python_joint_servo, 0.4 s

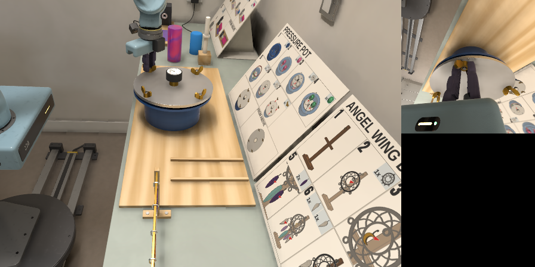R joints -21 27 -7 107 -10 54 39, 517 133 136, 0 0 -100, 66 75 0, 14. Torso joints 448. Base. Camera 565 -737 549, 11 79 -60, 99 -8 8
arm.servo_j([-0.366, 0.466, -0.114, 1.872, -0.172, 0.943, 0.688])
arm.gripper.move(0.014)
torso.move(0.448)
base.move(0.000, 0.000, 0.000)

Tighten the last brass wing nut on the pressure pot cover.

arm.servo_j([-0.419, 0.471, -0.193, 1.869, -0.123, 0.946, 0.937])
arm.gripper.move(0.000)
